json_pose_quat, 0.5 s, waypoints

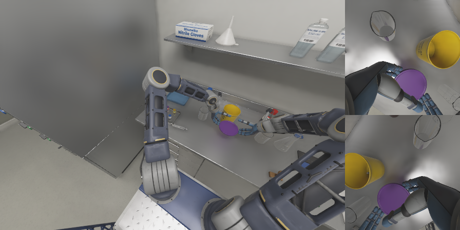R 716 -105 146, 16 90 -40, 9 -42 -90, 81, tips 13 -10 103, 18 89 104, 3 90 105, -11 90 102. L 718 0 146, 20 -89 -40, -5 -42 91, 81, tips 13 11 103, 18 -89 104, 3 -90 105, -11 -90 102. Camera 129 41 744, 56 34 -76, 52 -85 0
{"right": {"position": [0.716, -0.105, 0.146], "rotation": [0.539, -0.837, 0.004, -0.091], "gripper": 0.081, "thumb": [0.013, -0.010, 0.103], "index": [0.018, 0.089, 0.104], "middle": [0.003, 0.090, 0.105], "ring": [-0.011, 0.090, 0.102]}, "left": {"position": [0.718, 0.000, 0.146], "rotation": [0.539, 0.836, 0.033, 0.101], "gripper": 0.081, "thumb": [0.013, 0.011, 0.103], "index": [0.018, -0.089, 0.104], "middle": [0.003, -0.090, 0.105], "ring": [-0.011, -0.090, 0.102]}}

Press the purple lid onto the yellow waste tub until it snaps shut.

{"right": {"position": [0.772, -0.093, 0.200], "rotation": [0.546, -0.833, 0.004, -0.089], "gripper": 0.072, "middle": [0.003, 0.081, 0.107]}, "left": {"position": [0.774, 0.003, 0.201], "rotation": [0.546, 0.831, 0.033, 0.101], "index": [0.018, -0.090, 0.104], "middle": [0.003, -0.083, 0.107], "ring": [-0.010, -0.088, 0.103]}}
